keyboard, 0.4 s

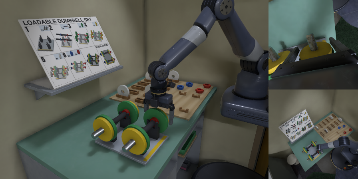R 95 435 739, 2 100 4, 83 0 -57, 110. Base. Camera 517, -1 37 93, 100 3 0

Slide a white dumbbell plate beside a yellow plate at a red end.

> d16 r20 w35
